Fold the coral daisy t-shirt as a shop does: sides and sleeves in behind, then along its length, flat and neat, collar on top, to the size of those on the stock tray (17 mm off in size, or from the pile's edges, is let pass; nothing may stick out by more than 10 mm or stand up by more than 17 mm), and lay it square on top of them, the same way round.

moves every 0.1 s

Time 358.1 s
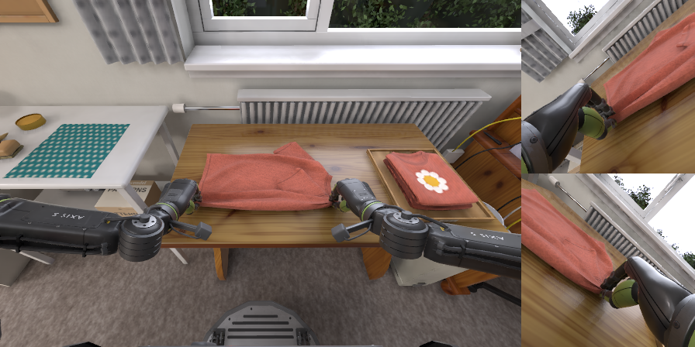C549 R550621328493593537483462591000t517537625i522552626m506552627r487547621l473549610e628567260 L453621327503593537492538408000t516467623i521453625m505454625r488453622l472451609e379557278 E500549

L500499498
hold
R500499500
hold
Rt504542476i497476487r500501500 Lt504461481i497522488
R500499498499500500500t502529486i498486493m498493495r499507502l498506501 L499500498499500500500t503471488i498511494m500501497r499493501l498494501
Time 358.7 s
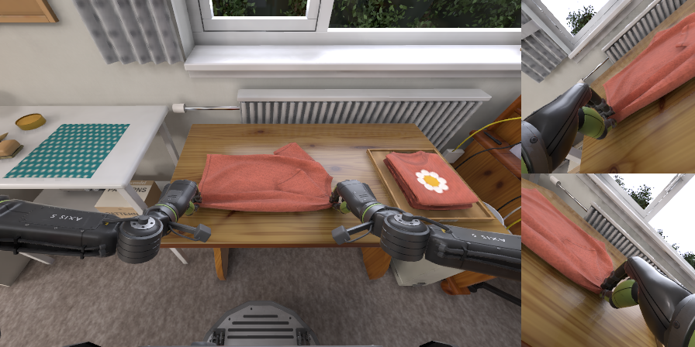C549 R550621327493593537483462591000t516537625i521552626m506552627r487547621l473549610e628567260 L454621327503593537491537408000t516467624i521452625m505454625r488453622l472451609e379557278 E500549

R500499497498500500500t499502497i499508500m498510498r499517502l497515501 L500500497498500500500t500495498i500490501m499487501r499481501l498483502
R500499497498500500500t499482500i500520500m499520499r500526501l499527500 L500499497497501500500t499514501i501475501m499476502r499472501l500476500
R500499497497500499500t499478501i499521499m500518499r500517499l501521499 L500498497497501500500t499519502i501475500m499474501r501481499
R499499496497500499500i500516499m500514500r501509498 L499499496497500500500i500481499m500483499r501489498l501492499
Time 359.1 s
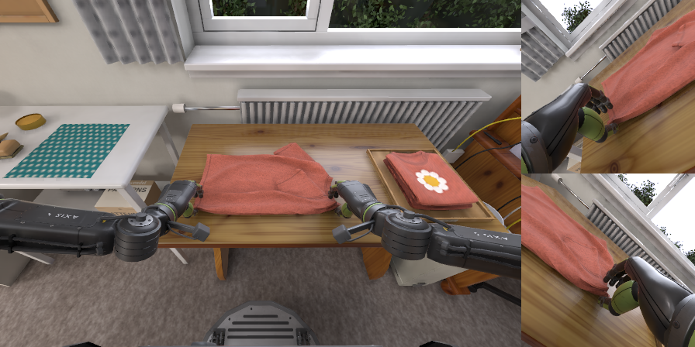C549 R550621326494594534483466592030t515525624i521570626m504570625r487571623l471573610e629566260 L453621325503594534491534406030t515476624i521431626m504431626r487428623l471428610e379556277 E500549

R499499496497500500500t500493500i500506499m500506500r501505499l502504499 L500500496497501501500t500506500i500493499m500493499l501494499
R500499496497500500500m500502500 L500499497497501501500i500499500r500498500
R500499497498500499500 L500499497497501500500
R499499497498500499500l500501500 L500499496497501500500m500501500
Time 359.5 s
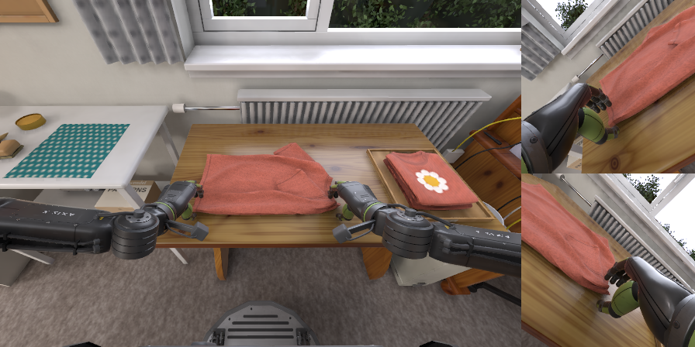C549 R550621324495595530482470594043t515518624i521575625m504575625r488575622l473577609e629566260 L453621324503596529489529405043t515482624i521424625m504424625r488424622l472423609e378555276 E500549

R499499496497500500500 L500499496497501501500
R500499496497500500500 L500499497497500501500
R500499497497500500500 L500499497497500500500
R500499497498500499500 L500499497497501500500
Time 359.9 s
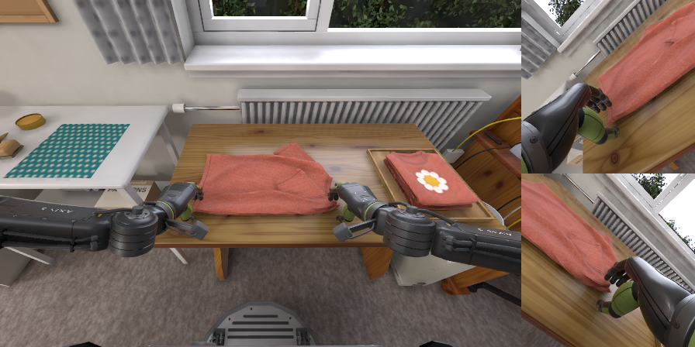C549 R550621323495597525482474595043t515518624i521575625m504575625r488575622l473578609e629565260 L454621322503597524488524404042t515482624i521424625m504425625r488424622l472423609e378554276 E500549

R500498497498500499500 L500499497497501500500
R501496499498500500500 L498496498497500500500
R503492501498500500500 L497492500498500501500
R504490502497500500500 L496490502497500501500
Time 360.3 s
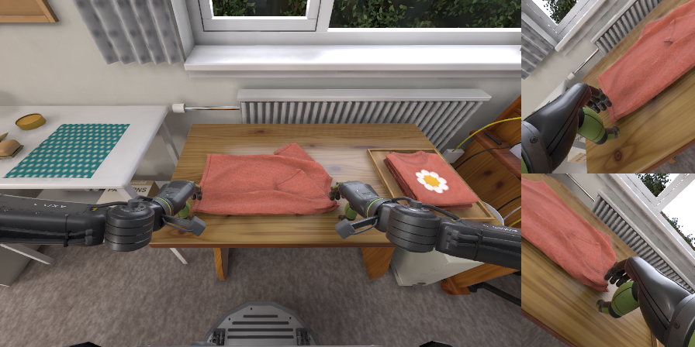C549 R551620322496597523482477596043t515518624i521575625m504575625r488575622l473578609e629564260 L453620322502598521488521403042t515482624i521424625m504425625r488424622l472423609e377552275 E500549

R503488503497500500500 L496489503496500500500
R503487505497500499500 L496487505496500500500e499487496
R503486506497500499500 L496486506496500501500e500485498
R501485509496500500500e499490507 L498486508496500501500
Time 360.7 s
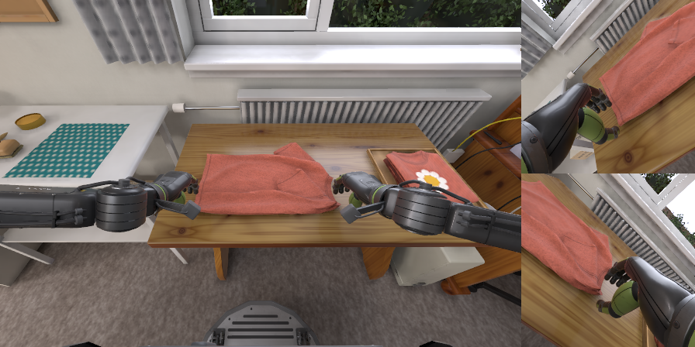C549 R553614325497598517482482597043t515518624i521575625m504575625r488576622l473578609e629561260 L451614324502599514488514402042t515482624i521424625m504425625r488424622l472423609e377546273 E500549

R500484512496501500500 L499486510496499501500
R497483520497502499500 L500486515
R494481528498502500500 L501485522498499500500
R491481536498502500500 L501485528498498500500
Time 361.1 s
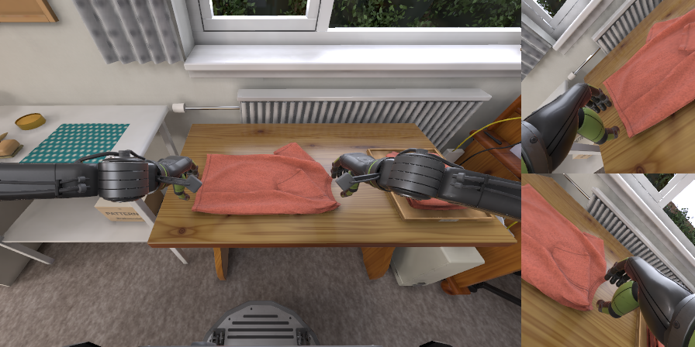C549 R551606335497599513484487598043t515518624i521575625m504575625r488576622l473578609e626558268 L451607332501599510489510401042t515482624i521424625m504425625r488424622l472423609e378541275 E500549

R490481543498502500500 L502485531498498500500e511487513
R489483546498502500500 L502487534498498500500e512487514
R489486548498503500500 L502489535e514489515
R489491545498503499500 L502493533499499500500
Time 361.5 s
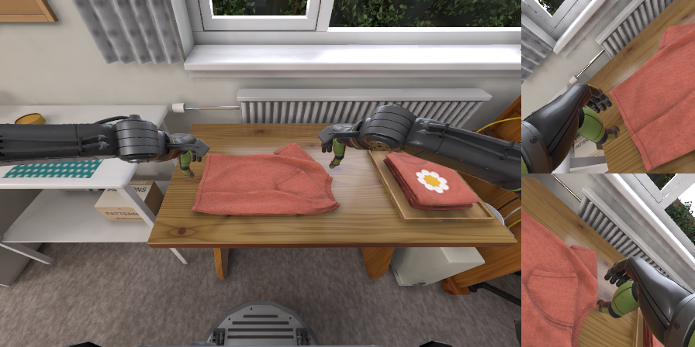C550 R546600355499600509488491599043t515518624i521575625m504575625r488576622l473578609e617557283 L452603347501600507492508401042t515482624i521424625m504425625r488424622l472423609e384536281 E500549

R489495542498503499500 L502497532498498500500
R490500539498503500500 L502500530497498500500
R491503538498503500500e473499525 L502503529498499500500
R491506536498503500500e473498523 L502504528498499500500
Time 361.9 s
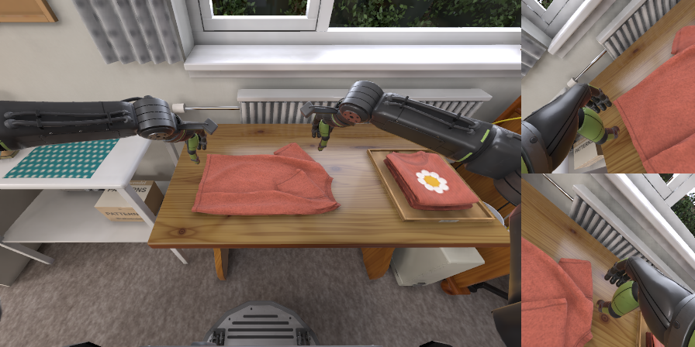C550 R541601373499600504492496600043t515518624i521575625m504575625r488576622l473578609e605556295 L453604361501600503494503400042t515482624i521424625m504425625r488424622l472423609e391536289 E500549

R491508534499503500500 L502506526498499500500
R491510532499503500500 L502507524498499500500
R492511530498503500500 L503507524e518501515
R493512527 L502509521499499501500e517504514
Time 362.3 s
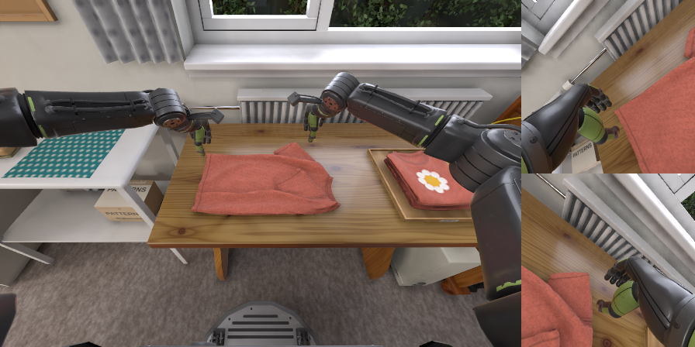C550 R537606386499600500496500600043t515518624i521575625m504575625r488576622l473578609e593557304 L453607372500600500495500400042t515482624i521424625m504425625r488424622l472423609e398537295 E500549

R494512524499502500500 L502508519499499500500e515506512
R495512520499502499500 L502508515499500500500e513507510
R495509516500502499500 L501506513499500500500
R498505508 L500504507
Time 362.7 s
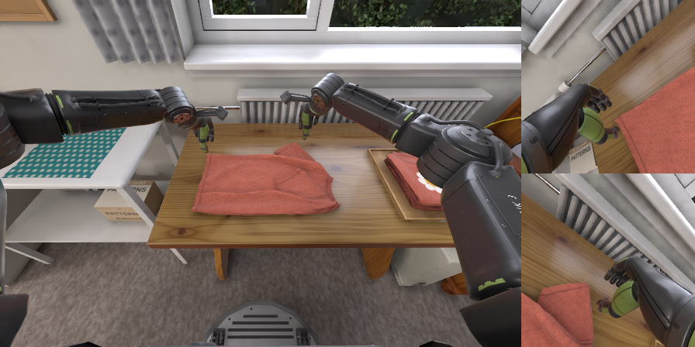C550 R535610394500600498498502600043t515518624i521575625m504575625r488576622l473578609e582559308 L454611378500600498496498400042t515482624i521424625m504425625r488424622l472423609e404539299 E500549

L501500501
hold
hold
R500499499
hold
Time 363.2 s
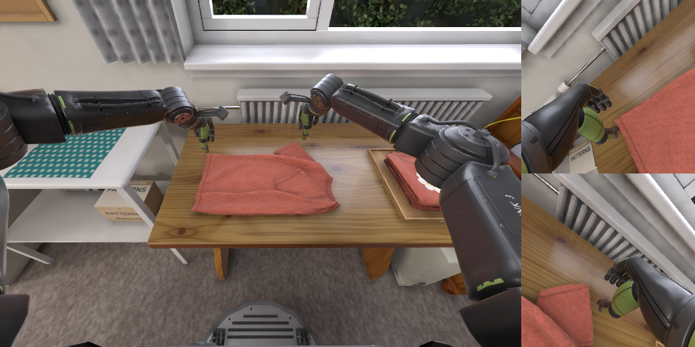C550 R534611395500600499499501600043t515518624i521575625m504575625r488576622l473578609e581559308 L454611378500600498496498400042t515482624i521424625m504425625r488424622l472423609e404540300 E500549

R499500500 L500500500
R497502500 L500502500
R495505501499500500500 L500505501
R494507502 L500507501
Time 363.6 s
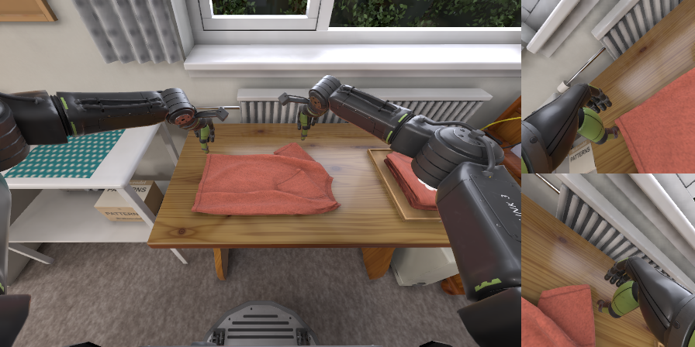C550 R533612396500600498499502600043t515518624i521575625m504575625r488576622l473578609e579560309 L454612379500600498496498400042t515482624i521424625m504425625r488424622l472423609e404541300 E500549

R493508502 L500509501499500500500
R493510502500500500500 L499511502
R494512502 L500511502
R495512501499500500500 L500511501
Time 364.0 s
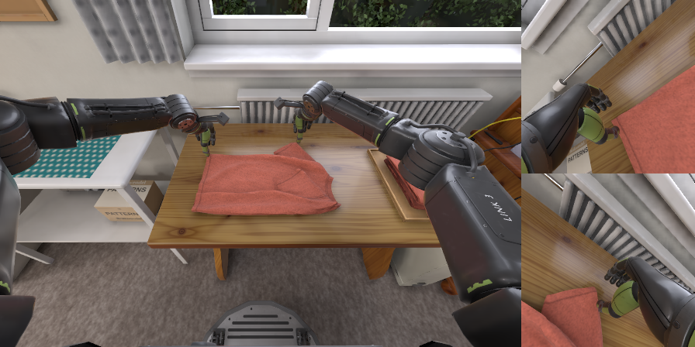C550 R530617397500600497499503600043t515518624i521575625m504575625r488576622l473578609e575562310 L453617380500600497496497400042t515482624i521424625m504425625r488424622l472423609e406543301 E500549

R496511500 L501511500499500500500
R497510499 L501511499
R498509499 L501510499
R500508499 L500508499
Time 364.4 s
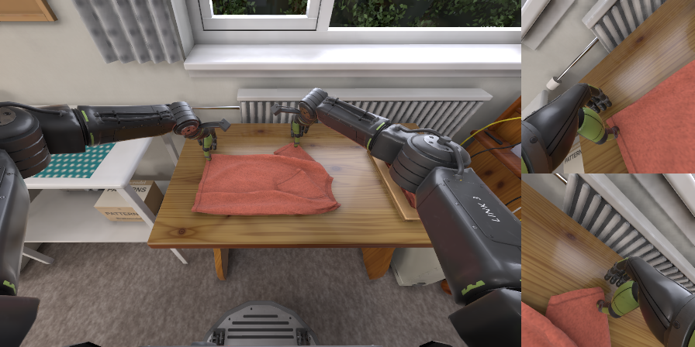C550 R529622397500600496499504600043t515518624i521575625m504575625r488576622l473578609e573565310 L454623380500600496496496400042t515482624i521424625m504425625r488424622l472423609e407546302 E500549

R500506499 L500506499
R500505499 L500504499
L500502499
R501500499 Lm500499500
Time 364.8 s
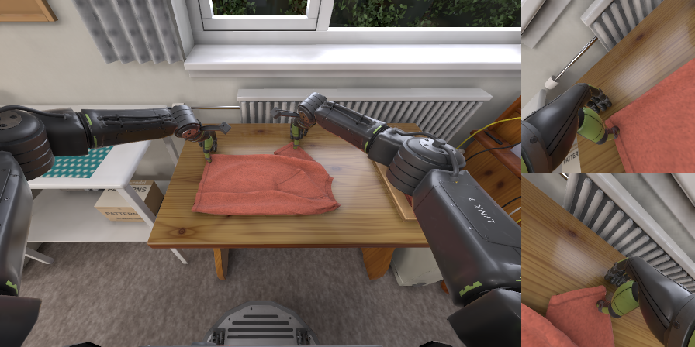C550 R528625397500600497499503600043t515518624i521575625m504575625r488576622l473578609e572566310 L453624381500600497496497400042t515482624i521425625m504425625r488424622l472423609e407548302 E500549

hold
R500500499
Rt500501500
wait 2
Rt500505500i500496500m500495500r500495500l500495500 L500502497t500495500i500504500m500504500r500505500l500506500
hold
Rt500505500i500496500m500495500r500495500l500496500 L500502496t500495500m500505500r500505500l501506500
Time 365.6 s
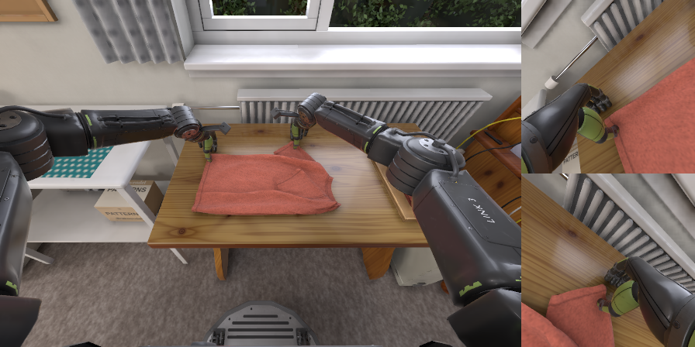C550 R528625397500600497499503600036t515521624i521573625m504572625r488572622l473574609e572566310 L454624381500600497496497400037t515479624i521426625m504428625r488428622l472427609e407548302 E500549

Rt500504500i500496500m500495500r500495500l500495500 L500502495t500496500i500505500m500505500r500505500l501505500
Rt500504500i500496500m500495500r500495500l500495500 L500502495t500496500m500505500r500505500l500505500
Rt500504500i500496500m500495500r500495500l500495500 L499502496t500496500i500505500m500505500r500505500l500505500
Rt500505500i500496500m500495500r500495500l500495500 L499502496t500496500i500505500m500505500r500505500l500505500
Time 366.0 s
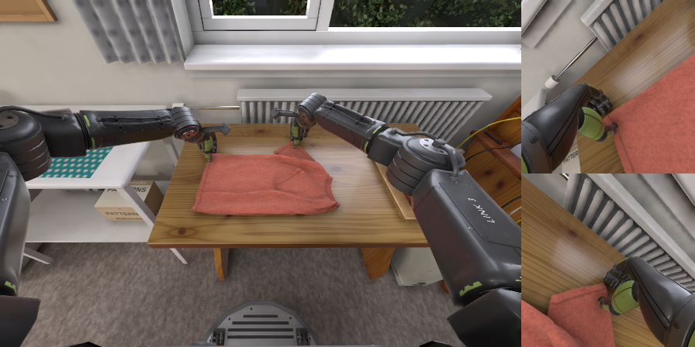C550 R528625397500600496499504600027t515524625i521568625m504565625r488566622l472568609e572566310 L454624380500600497496497400028t515475624i521429625m504434625r488434622l472433609e406548302 E500549

Rt500505500i500496500m500495500r500495500l500495500 L500502495t500495500i500505500m500505500r500505500l500505500e501496500
Rt500506500i500496500m500495500r500495500l500495500 L500502495t500495500i500505500m500505500r500505500l500505500e501496500
Rt500506500i500496500m500495500r500495500l500495500 L500502496t500495500i500506500m500505500r500505500l500505500e500501500
Rt500506499i500496500m500495500r500495500l500495500 L500502496t500495500i500506500m500505500r500505500l500505500
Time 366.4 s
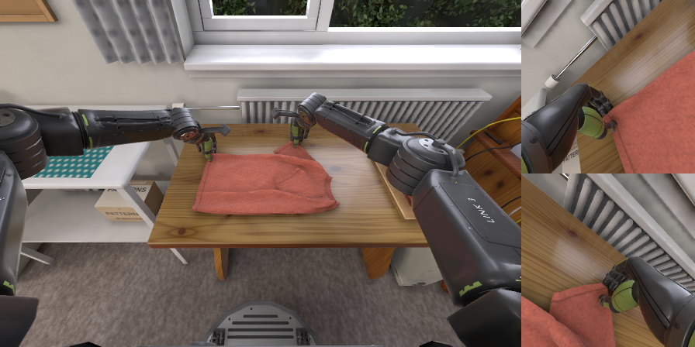C550 R528625397500600496499504600017t515529625i521563625m504559625r488559622l472562609e572566311 L453624379500600497496497400017t515469625i521434626m504440625r488440622l472440609e406547302 E500549

Rt500507499i500496500m500495500r500495500l500494500 L500502496t500495500i500506500m500505500r500506500l500505500
Rt500506500i500496500m500495500r500495500l500494500 L500502496t500495500i500507500m500505500r500506500l500505500
Rt500505500i500496500m500495500r500495500l500494500 L500502496t500494500i500507500m500505500r500506500l500505500
Rt500505500i500496500m500495500r500495500l500494500 L500502496t500494500i500508500m500505500r500506500l500505500
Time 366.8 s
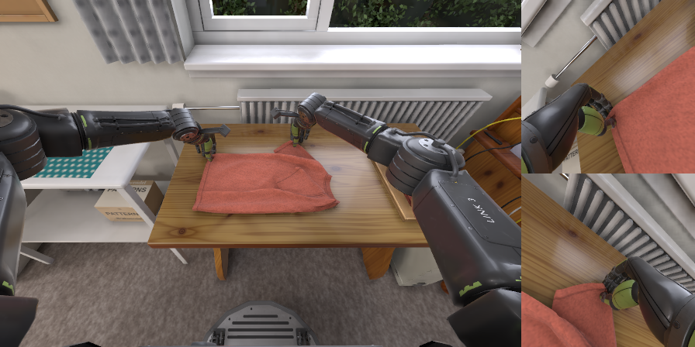C550 R528625397500600496499504600006t515535625i521558625m504553625r488553622l472554609e572566311 L454624378500600497496497400006t515464625i521441626m504446626r488448622l472446609e405547302 E500549

Rt500507500i500495500m500495500r500495500l501495500 Lt500493499i500508499m500506499r500506500l500505500
Rt500507500i500495500m500495500r500496500 Lt500492499i500509498m500506499
Rt500508500i500495500 L500503498500500501500t500495499i500509497m500505499
Rt500504499i500494500 Lt501489497m501504498
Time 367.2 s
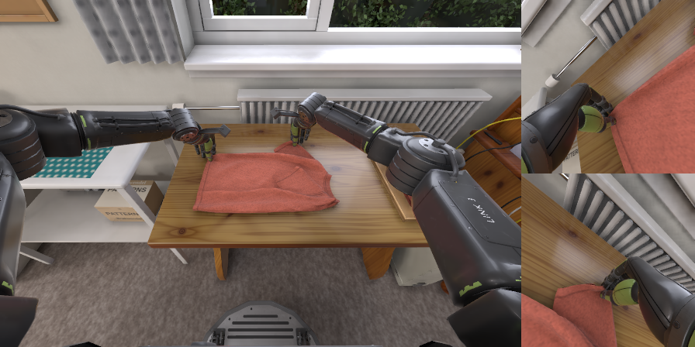C550 R528624397500600496499504600000t515538626i521554626m504549627r487548622l473550609e572566311 L454624378500600497496497400000t515463626i522445627m503449627r488453622l472451609e405547302 E500549

Ri500494499 Lt503472488i498516493m501508495
Rt501515495i499493497m501495497 Lt505459478i497523489m501513493
R501501499t503532487i498487494m501491495 Lt506455473i497526487m501515492
Rt506545476i498479489m502488492
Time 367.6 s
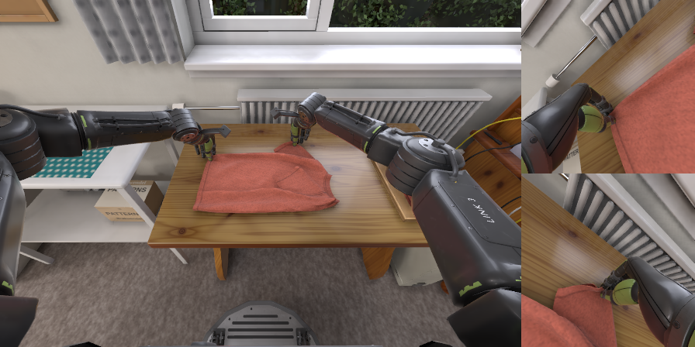C550 R528625397500600496499504600000t514539626i520553626m504548626r488547622l473549609e572566311 L454624378500600497496497400000t516461625i521446626m508449627r488454622l472451609e405546302 E500549

Rt507547473i498475487m502486492
Ri499475487m503487492
hold
hold
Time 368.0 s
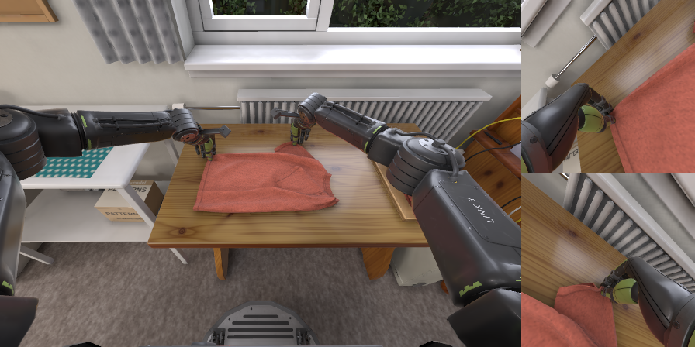C550 R528625397500600496499504600000t515543625i522554626m503548626r488547622l473549609e572566311 L454624378500600497496497400000t515460625i521445626m505448627r488454622l472451609e405546302 E500549

R500495499501500500500 L499501499500500500500
R500489499502500500500 L499499498501500500500
R501484499502500500500 L500496498502500500500
R501481498502500500500 L500494497503500500500
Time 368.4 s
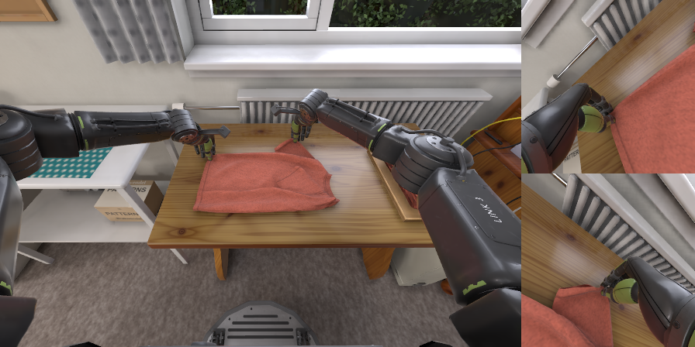C550 R529620397500600499499501600000t515543625i522554626m503548626r488547622l473549609e574565310 L454624377500600499496499400000t515460625i521445627m505449627r488454622l472451609e404546301 E500549

R500479497503500500500 L500492496503500500500
R500478496503500500500 L500492496503499500500
R500478495503500500500e509488498 L500492496503500500500
R500477495503500500500 L500492496503500500500
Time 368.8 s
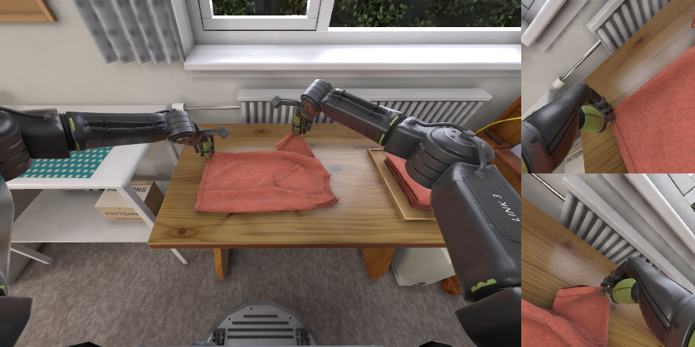C550 R529611396500600504499496600000t515543625i522554626m503548626r488547622l473549609e578561309 L453621376500600503496503400000t515460625i521445627m505449627r488454622l472451609e402545299 E500549

R500476492504500501500 L500492494504500500500
R500475489505500501500 L500492493505500500500
R501473482506500500500 L500491491506500500500
R500472474506500500500 L500491489507500499500
